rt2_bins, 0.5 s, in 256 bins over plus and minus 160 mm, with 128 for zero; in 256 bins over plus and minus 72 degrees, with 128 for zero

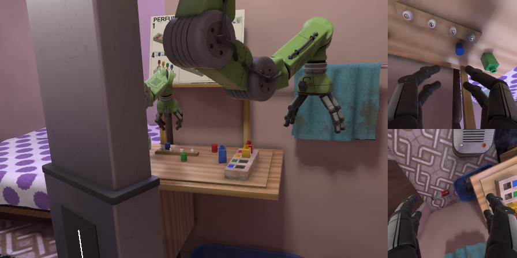R 459 -235 238, 2 0 -100, -1 100 0, 126, tips 18 -74 147, 18 74 147, -18 74 147, -18 -74 147. L 545 457 131, 36 28 -89, -65 76 -2, 46, tips 18 31 146, 18 -31 147, -18 -31 146, -18 30 146. Base. Camera -461 -593 472, 72 65 -24, 66 -75 -4

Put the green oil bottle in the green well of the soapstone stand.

0 128 128 128 128 128 128 0 128 128 128 128 128 128 128 128 128 128 128 128 102 207 116 129 129 126 163 128 128 128 128 128 128 128 128 128 128 128 128 128 128 128
